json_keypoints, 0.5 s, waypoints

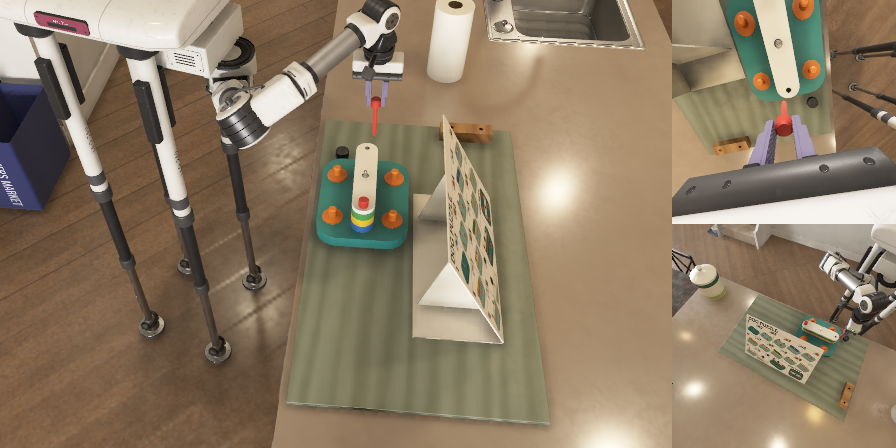R 616 -5 256, 1 0 -100, -97 -24 -1, 23. Base. Camera 907 -1192 1226, -20 62 -76, 95 32 1
{"arm": {"points": [614.6, -5.2, 376.2, 636.6, 0.4, 256.4, 595.0, -9.9, 256.0]}, "base": [0.0, 0.0, 0.000]}

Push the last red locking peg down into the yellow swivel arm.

{"arm": {"points": [605.2, -25.3, 358.2, 624.2, -20.4, 238.3, 587.3, -29.7, 238.1]}, "base": [0.2, -0.8, 0.000]}
